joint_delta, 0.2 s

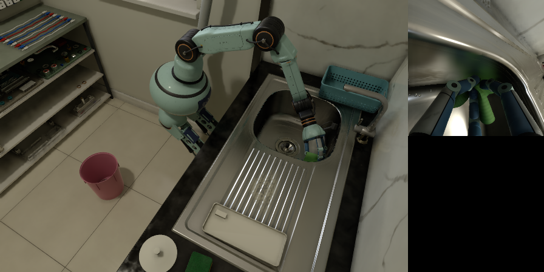R joints -1 50 89 -116 44 -138, 673 -149 776, 63 -62 -47, -57 -78 26, 6, tips 0 -1 146, -1 16 144, -16 3 140. Torso joints 182. Base. Camera 543 -958 1714, -31 56 -77, 88 47 -1

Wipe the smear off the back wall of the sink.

R500483526429481531509t500523483i483473480m516497493 B500500500
